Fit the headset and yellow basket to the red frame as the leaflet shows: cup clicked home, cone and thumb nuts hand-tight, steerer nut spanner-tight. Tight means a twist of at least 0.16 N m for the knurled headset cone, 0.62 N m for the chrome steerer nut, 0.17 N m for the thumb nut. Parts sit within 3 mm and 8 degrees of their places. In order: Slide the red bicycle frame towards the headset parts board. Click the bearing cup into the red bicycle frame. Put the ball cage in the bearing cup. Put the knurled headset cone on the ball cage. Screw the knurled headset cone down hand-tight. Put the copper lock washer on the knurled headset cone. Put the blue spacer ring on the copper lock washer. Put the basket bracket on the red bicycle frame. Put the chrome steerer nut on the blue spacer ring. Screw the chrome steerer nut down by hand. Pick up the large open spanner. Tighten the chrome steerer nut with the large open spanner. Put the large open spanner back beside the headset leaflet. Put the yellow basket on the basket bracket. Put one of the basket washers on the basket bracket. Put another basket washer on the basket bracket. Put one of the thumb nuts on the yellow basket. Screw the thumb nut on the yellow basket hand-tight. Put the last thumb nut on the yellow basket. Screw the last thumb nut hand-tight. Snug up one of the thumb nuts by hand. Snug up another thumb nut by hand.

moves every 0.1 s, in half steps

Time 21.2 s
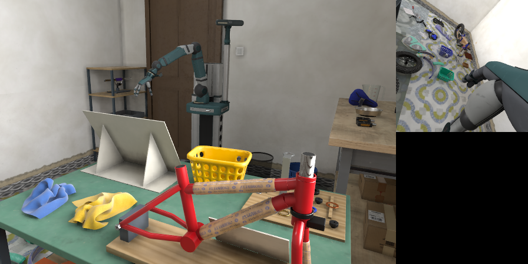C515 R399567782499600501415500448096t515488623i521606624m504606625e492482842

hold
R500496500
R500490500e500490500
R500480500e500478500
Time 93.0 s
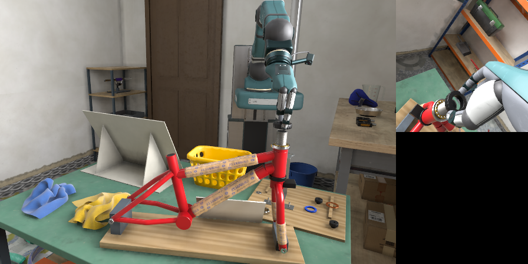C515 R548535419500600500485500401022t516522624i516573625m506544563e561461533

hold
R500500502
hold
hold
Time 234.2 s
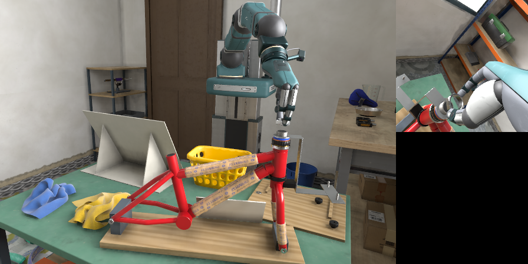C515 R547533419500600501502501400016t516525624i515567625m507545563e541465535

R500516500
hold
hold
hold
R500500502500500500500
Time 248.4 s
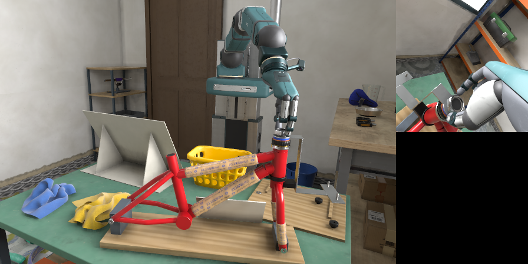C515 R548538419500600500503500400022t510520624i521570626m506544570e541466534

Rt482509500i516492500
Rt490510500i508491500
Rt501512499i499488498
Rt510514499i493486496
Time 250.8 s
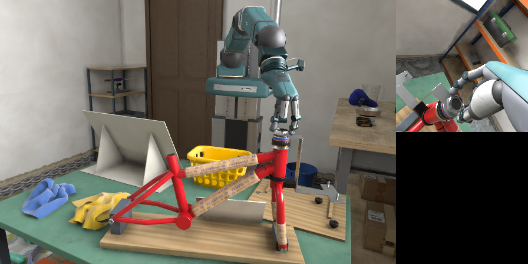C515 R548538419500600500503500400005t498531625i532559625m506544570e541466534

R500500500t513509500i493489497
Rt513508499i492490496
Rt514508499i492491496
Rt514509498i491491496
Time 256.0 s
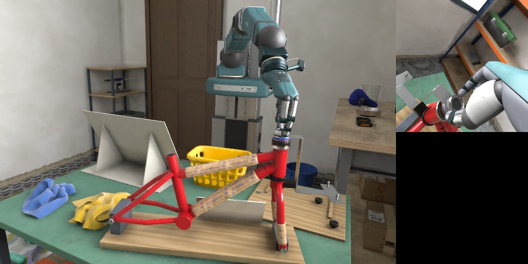C515 R548539419500600500503500400022t516520624i515570625m506544570e541466534

Rt485502500i513498500
Rt481507500i518493500
Rt484510500i513491500
Rt495511499i505490499
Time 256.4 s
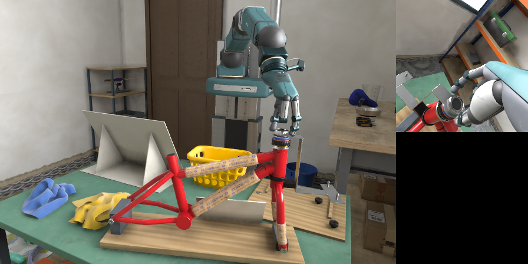C515 R548539419500600500503500400013t496526625i533564626m506544570e541466534

Rt505514499i496488497
Rt511515498i492486496
Rt513509500i493489497
Rt513508500i493490497
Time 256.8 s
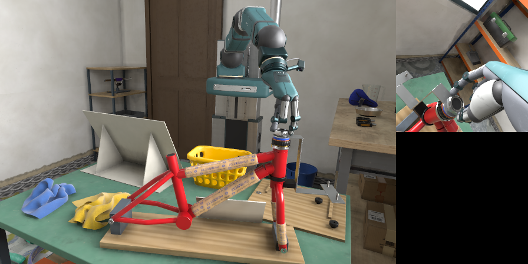C515 R548539419500600500503500400006t499530624i531560625m506544570e541466534

Rt514508499i493490496
Rt514509498i492490496
Rt514510497i491490495
Rt514511496i491490495
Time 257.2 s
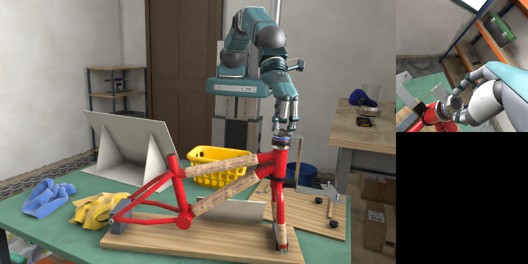C515 R548539419500600500503500400013t505526625i524564626m506544570e541467534

Rt514513496i492489495
Rt513514496i494487496
Rt511515496i497487496
Rt505500500i498501500
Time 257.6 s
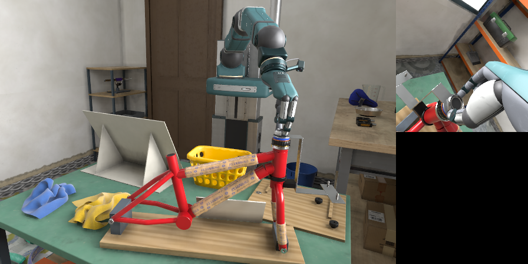C515 R548539419500600500503500400016t516524624i515566625m506544570e541467534

Rt502496500i499504500
Rt501495500i499505500
Rt497497500i503504500
Rt488500500i510500500
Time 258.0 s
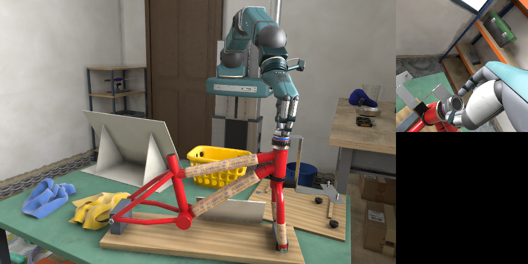C515 R548539419500600500503500400023t515520624i516571625m506544570e541466534

Rt482505500i517495500
Rt482509500i516492500
Rt491510500i509491500
Rt501512499i499488498
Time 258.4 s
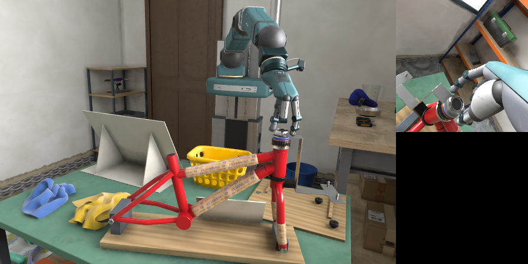C515 R548539419500600500503500400010t496528625i533563626m506544570e541466534

Rt510515499i493486497
Rt512514498i492486496
R500500500t513508500i493490497
Ri493490496
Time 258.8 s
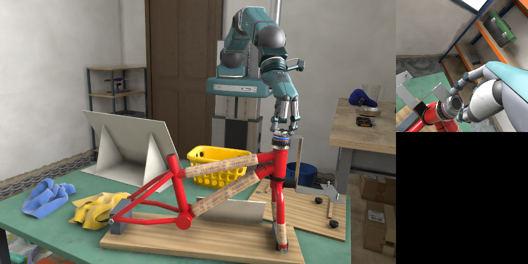C515 R548539419500600500503500400007t499530624i531559625m506544570e541466534

Rt514508499i492491496
Rt514510497i491491495
Rt515510496i491490495
Rt515512496i492489495
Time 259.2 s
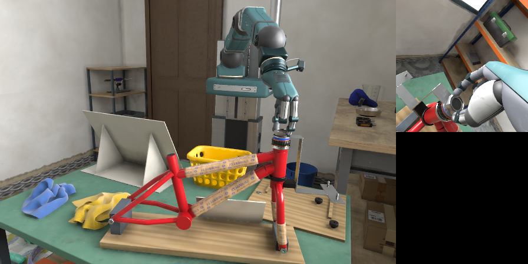C515 R548539419500600500503500400014t507525624i523564625m506544570e541467534

Rt513513496i493488496
Rt512515496
hold
Rt503498500i498503500
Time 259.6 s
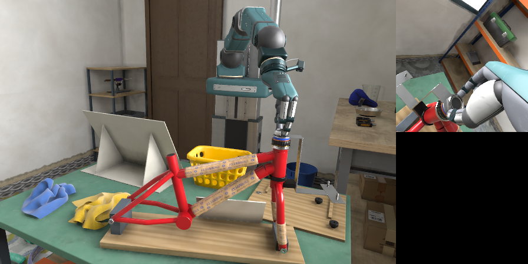C515 R548539419500600500503500400016t516524624i515566625m506544570e541467534

Rt502495500i499505500
Rt499495500i500505500
Rt492498500i507502500
Rt484503500i515497500
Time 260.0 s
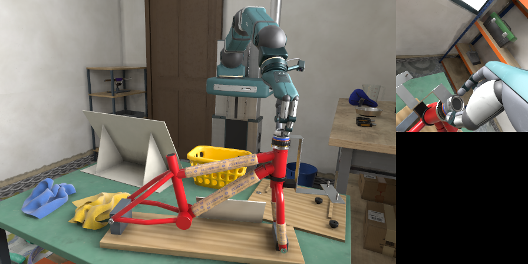C515 R548539419500600500503500400023t512520624i519571625m506544570e541466534

Rt481508500i518492500
Rt486510500i512491500
Rt497511500i503490499
Rt507514499i495487497
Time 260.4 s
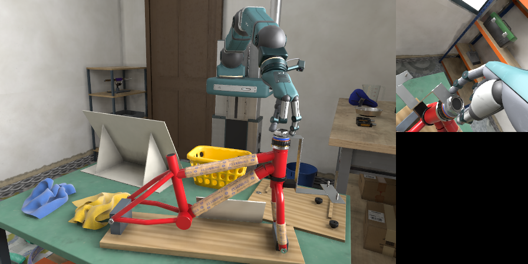C515 R548539419500600500503500400007t497530625i533560625m506544570e541467534

Rt512514498i492486496
Rt513509500i493490497
Rt513508500i493490497
Rt513508499i492491496
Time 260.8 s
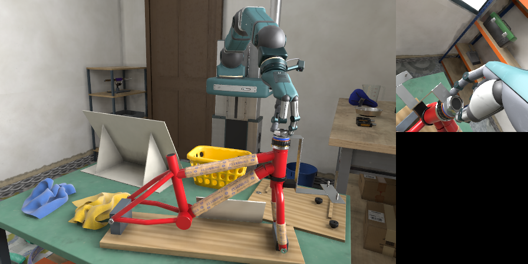C515 R548539419500600500503500400007t500529625i531560625m506544570e541466534

Rt514509498i492491496
Rt514510497i491491495
Rt515511496i492490495
Rt514513496i492489496
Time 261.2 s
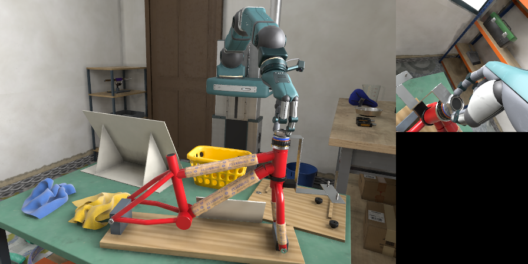C515 R548539419500600500503500400014t508525624i522565625m506544570e541467534

Rt513514496i494488496
hold
Rt504499499i497502500
Rt502496499i498505500
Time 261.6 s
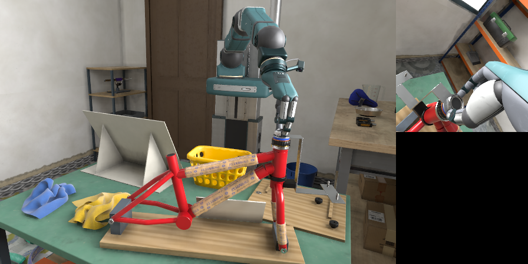C515 R548539419500600500503500400017t516523624i515567625m506544570e541467534

Rt501495499i499505500
Rt495497500i504503500
Rt487501500i512499500
Rt481506500i517494500
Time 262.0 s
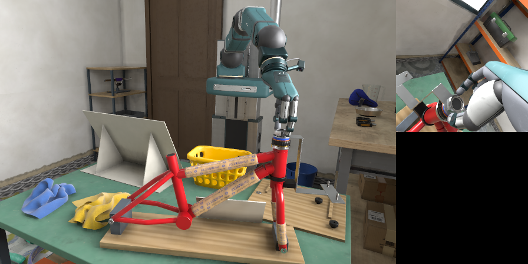C515 R548539419500600500503500400022t508520624i522570625m506544570e541466534

Rt483509500i515492500
Rt493510500i507491499
Rt503513500i498488498
Rt511515499i493486496
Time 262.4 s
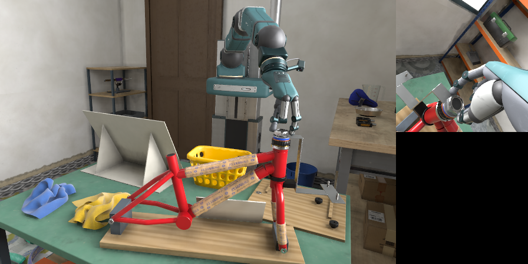C515 R548539419500600500503500400006t497531624i532559625m506544570e541467534

Rt513510500i493489497
R500500500i493490497
Rt513508500i492490497
Rt513509498i492490496
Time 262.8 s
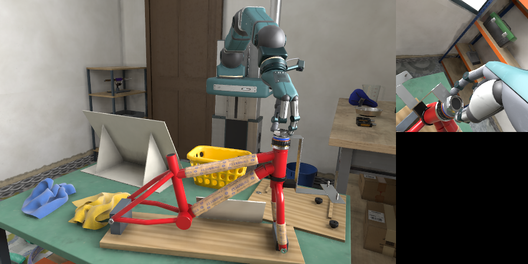C515 R548539419500600500503500400008t501529625i529561625m506544570e541466534

Rt514510497i491490495
Rt514511496i491490495
Rt515512496i492489495
Rt513514496i493488496
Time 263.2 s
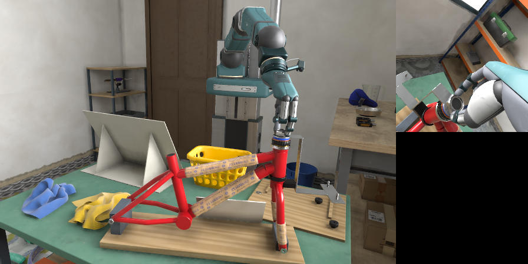C515 R548539419500600500503500400015t510524624i520565625m506544570e541467534

Rt511515496
Rt505500500i496501501
Rt503497499i499503500
Rt502495500i499505500
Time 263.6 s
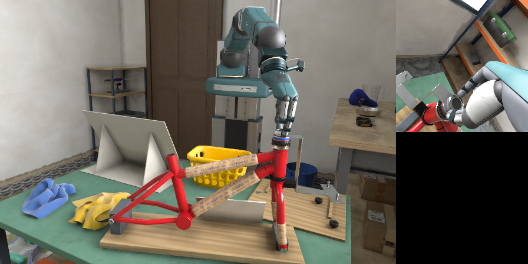C515 R548539419500600500503500400019t516522624i515568626m506544570e541466534

Rt499496500i502504500
Rt490499500i509501500
Rt483504500i516496500
Rt481509500i517492500
